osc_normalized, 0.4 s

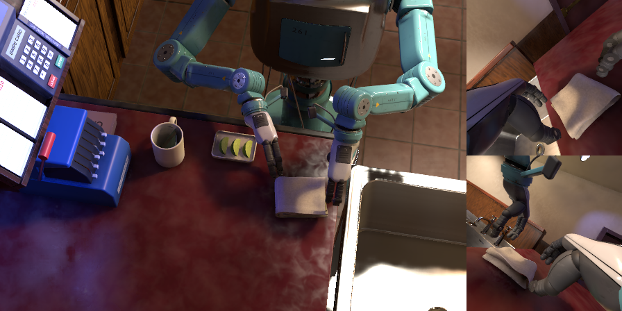R 640 -46 60, 56 34 -75, 74 19 64, 49, tips 15 15 125, 21 78 125, 4 78 126. L 670 93 63, 4 -5 -100, -99 -10 -4, 61, tips 15 -10 124, 21 -85 126, 4 -85 125. Camera 1523 4 1612, -50 -9 -86, -17 99 0

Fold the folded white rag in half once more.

[0.000, 0.000, 0.000, 0.000, 0.000, 0.000, -0.02, 0.000, 0.000, 0.000, 0.000, 0.000, 0.000, 0.000, 0.000, 0.000, -0.167, 0.407, 0.227, -0.008, -0.115, -0.203, -0.28, 0.000, 0.054, 0.002, -0.001, -0.019, 0.002, 0.000, -0.018, 0.004]
